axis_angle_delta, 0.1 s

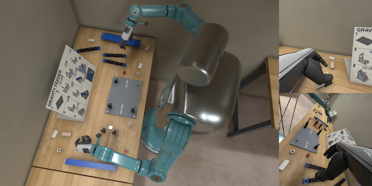R 482 -277 220, 0 0 -100, 22 98 0, 60, tips 15 9 125, 21 84 126, 4 84 125. L 485 387 138, 48 -49 -73, -72 -69 -1, 17, tips 15 -25 124, 15 -70 125, 6 -44 74. Base. Camera 170 419 1282, 9 -35 -93, -93 -37 5

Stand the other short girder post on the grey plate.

right position: 0.0 0.0 0.0; gripper: 6.0; thumb: 0.0 0.0 0.0; index: 0.0 0.1 0.0; middle: 0.0 0.0 0.0
left position: -0.1 2.0 -1.7; rotation: -0.40 -0.24 0.88 4.8; gripper: 1.7; thumb: 0.0 0.0 0.0; index: 0.0 0.1 0.0; middle: 0.0 0.0 0.0
